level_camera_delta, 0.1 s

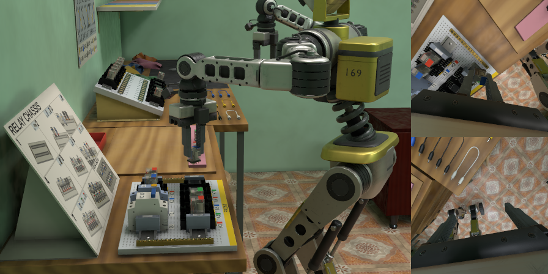R 217 311 2017, 0 100 0, 56 0 83, 110. L -33 410 1292, 0 100 0, 80 0 59, 27. Base. Camera 515, 0 28 96, 100 1 0

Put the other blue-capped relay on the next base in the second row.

R500500500 L503499437500528500473 B500500500
